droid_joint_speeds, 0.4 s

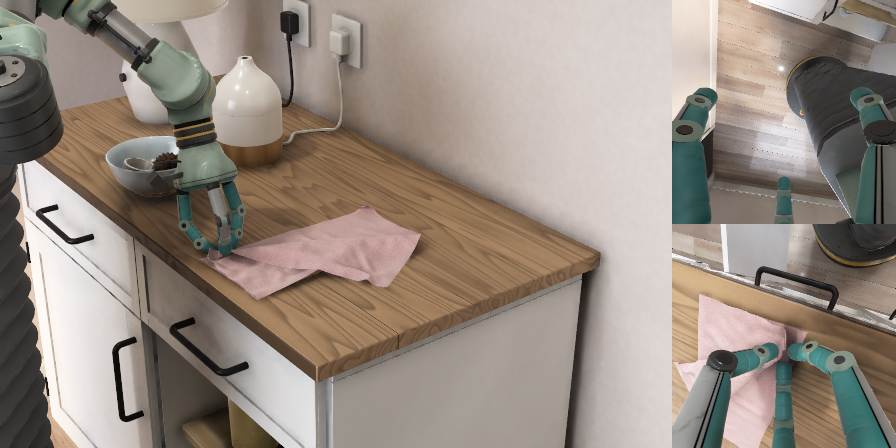R joints 108 -24 132 122 59 44 61, 330 -372 18, -27 -26 -93, 82 45 -36, 13, tips 0 -15 146, 12 7 146, -12 7 146. L joints 117 38 -78 124 -99 125 -42, 331 149 297, 0 0 -100, 0 -100 0, 142, tips 0 82 147, 71 -41 147, -71 -41 147. Torso joints 298. Camera -1073 -762 757, 89 14 -44, 15 -99 0

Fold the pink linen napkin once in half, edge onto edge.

[0.03, 0.00, 0.00, 0.02, 0.01, 0.00, -0.02, 0.86, 0.000, 0.000, 0.000, 0.000, 0.000, 0.000, -0.002, 0.003, -0.001, 0.00, 0.00, 0.00, 0.00, 0.00, 0.00, 0.00, 0.00, 0.000, 0.000, 0.000, 0.000, 0.000, 0.000, 0.000, 0.000, 0.000, 0.000]
